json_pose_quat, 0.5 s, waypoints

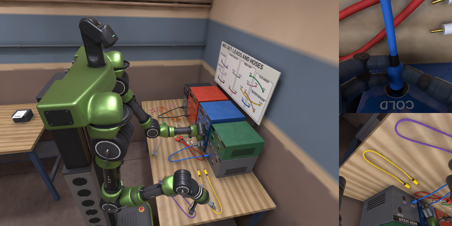R 432 -266 223, 24 30 -93, -78 62 0, 126, tips 0 -75 145, 12 74 147, -12 74 147. L 647 263 43, 15 -3 -99, 16 99 -1, 10, tips 0 14 129, 12 -14 130, -12 -13 130. Base. Camera 156 -703 1061, 19 80 -56, 98 -20 4
{"right": {"position": [0.432, -0.266, 0.223], "rotation": [0.174, -0.426, 0.884, 0.084], "gripper": 0.126, "thumb": [0.000, -0.075, 0.145], "index": [0.012, 0.074, 0.147], "middle": [-0.012, 0.074, 0.147]}, "left": {"position": [0.647, 0.263, 0.043], "rotation": [0.076, 0.082, 0.994, -0.010], "gripper": 0.010, "thumb": [0.000, 0.014, 0.129], "index": [0.012, -0.014, 0.130], "middle": [-0.012, -0.013, 0.130]}, "base": [0.000, 0.000, 0.000]}

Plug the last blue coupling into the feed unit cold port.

{"right": {"position": [0.432, -0.266, 0.222], "thumb": [0.000, -0.075, 0.146]}, "left": {"position": [0.656, 0.262, 0.044], "rotation": [0.077, 0.082, 0.994, -0.010], "gripper": 0.000, "thumb": [0.000, 0.000, 0.121], "index": [0.012, 0.001, 0.121], "middle": [-0.012, 0.000, 0.122]}}
